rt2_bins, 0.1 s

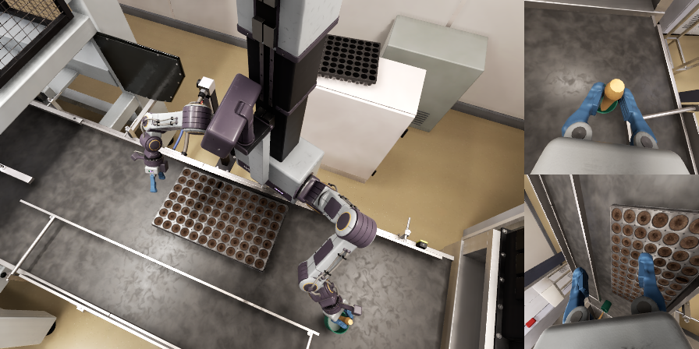R 345 -310 223, 44 26 -86, -72 -47 -51, 72. L 301 513 182, 3 72 -70, 100 -4 -1, 19. Base. Camera 466 298 1266, -34 -27 -90, -62 79 0

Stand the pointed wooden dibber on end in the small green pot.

0 128 128 128 128 128 128 0 131 133 122 134 132 128 255 128 128 128
